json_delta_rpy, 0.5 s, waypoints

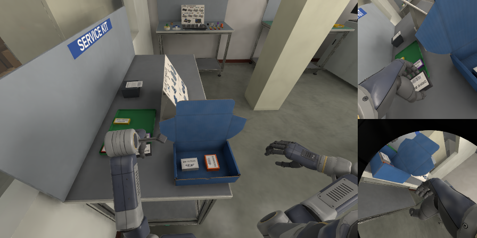R 401 -414 938, 41 27 -87, 57 67 48, 44, tips 15 18 125, 21 76 126, 4 77 126, -13 77 122, -27 79 109. L 455 127 965, 1 0 -100, -100 -9 -1, 50, tips 15 -13 124, 21 -78 125, 4 -78 125, -13 -77 121, -28 -90 109. Base. Camera 114 -5 1475, 71 -3 -71, -5 -100 0

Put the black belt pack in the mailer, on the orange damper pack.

{"right": {"position": {"x": -0.2, "y": 0.1, "z": 0.1}, "thumb": {"thumb_x": 0.2, "thumb_y": 0.5, "thumb_z": 0.0}, "index": {"index_x": 0.0, "index_y": 0.1, "index_z": 0.0}, "middle": {"middle_x": 0.1, "middle_y": -0.8, "middle_z": -0.1}, "ring": {"ring_x": 0.0, "ring_y": -0.6, "ring_z": 0.0}, "little": {"little_x": -0.1, "little_y": 0.2, "little_z": 0.0}}, "left": {"position": {"x": -30.2, "y": -110.5, "z": 1.4}, "rotation": {"roll": -0.1, "pitch": 0.4, "yaw": -1.6}, "grip": 0.37, "thumb": {"thumb_x": -0.4, "thumb_y": -18.0, "thumb_z": -2.9}, "index": {"index_x": -0.1, "index_y": 9.3, "index_z": -1.1}, "middle": {"middle_x": 0.2, "middle_y": 6.3, "middle_z": -1.2}, "ring": {"ring_x": 0.2, "ring_y": 3.4, "ring_z": 0.4}, "little": {"little_x": 0.1, "little_y": -0.1, "little_z": 0.1}}, "base": {"forward": 0.3, "left": 0.0, "turn_left": 0.0}}
